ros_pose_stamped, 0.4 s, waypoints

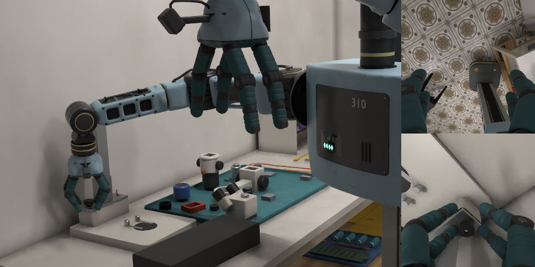R 432 -600 84, -3 -14 -99, 97 -26 1, 28, tips 18 -22 131, 19 23 131, -19 22 131, -19 -23 131. L 494 237 430, 0 0 -100, 0 -100 0, 112, tips 19 66 131, 19 -66 131, -19 -66 131, -19 66 131. Base. Camera 886 901 567, -45 -87 -20, -88 47 -5
right_pose: {position: {x: 0.4318, y: -0.6004, z: 0.0839}, orientation: {x: 0.791, y: 0.607, z: -0.056, w: 0.046}}
right_gripper: {position: 0.0285}
right_thumb: {thumb_x: 0.0185, thumb_y: -0.0219, thumb_z: 0.1307}
right_index: {index_x: 0.0186, index_y: 0.0228, index_z: 0.1311}
right_middle: {middle_x: -0.0186, middle_y: 0.0224, middle_z: 0.1308}
right_ring: {ring_x: -0.0186, ring_y: -0.0227, ring_z: 0.1311}
left_pose: {position: {x: 0.4944, y: 0.2367, z: 0.4298}, orientation: {x: -1.000, y: 0.000, z: 0.001, w: 0.000}}
left_gripper: {position: 0.1117}
left_thumb: {thumb_x: 0.0186, thumb_y: 0.0661, thumb_z: 0.1310}
left_index: {index_x: 0.0186, index_y: -0.0661, index_z: 0.1310}
left_middle: {middle_x: -0.0186, middle_y: -0.0661, middle_z: 0.1310}
left_ring: {ring_x: -0.0186, ring_y: 0.0661, ring_z: 0.1310}
base: {forward: 0.0000, left: 0.0000, turn_left: 0.000}

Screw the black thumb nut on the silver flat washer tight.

right_pose: {position: {x: 0.4339, y: -0.6005, z: 0.0832}, orientation: {x: 0.845, y: 0.530, z: -0.060, w: 0.040}}
right_gripper: {position: 0.0124}
right_thumb: {thumb_x: 0.0185, thumb_y: -0.0138, thumb_z: 0.1307}
right_index: {index_x: 0.0186, index_y: 0.0142, index_z: 0.1311}
right_middle: {middle_x: -0.0186, middle_y: 0.0184, middle_z: 0.1308}
right_ring: {ring_x: -0.0186, ring_y: -0.0219, ring_z: 0.1308}
left_pose: {position: {x: 0.4943, y: 0.2367, z: 0.4299}, orientation: {x: -1.000, y: 0.000, z: 0.001, w: 0.000}}
base: {forward: 0.0000, left: 0.0000, turn_left: 0.001}
